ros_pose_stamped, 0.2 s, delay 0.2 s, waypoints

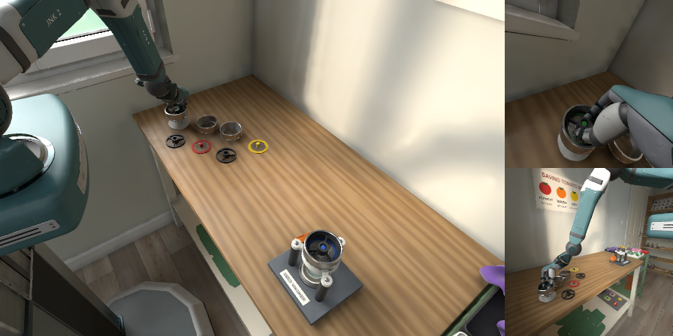R 407 516 68, -16 28 -95, 87 50 0, 9, tips 16 30 124, 16 63 125, 7 45 63. Camera 259 -436 718, 30 62 -72, 90 -43 0
pose: {position: {x: 0.4072, y: 0.5158, z: 0.0680}, orientation: {x: -0.494, y: -0.854, z: -0.083, w: 0.143}}
gripper: {position: 0.0088}
thumb: {thumb_x: 0.0161, thumb_y: 0.0303, thumb_z: 0.1242}
index: {index_x: 0.0158, index_y: 0.0627, index_z: 0.1255}
middle: {middle_x: 0.0067, middle_y: 0.0454, middle_z: 0.0625}

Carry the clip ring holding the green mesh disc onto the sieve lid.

pose: {position: {x: 0.4072, y: 0.5158, z: 0.0560}, orientation: {x: -0.496, y: -0.853, z: -0.084, w: 0.142}}
gripper: {position: 0.0000}
thumb: {thumb_x: 0.0172, thumb_y: 0.0391, thumb_z: 0.1221}
index: {index_x: 0.0170, index_y: 0.0538, index_z: 0.1230}
middle: {middle_x: 0.0067, middle_y: 0.0455, middle_z: 0.0626}
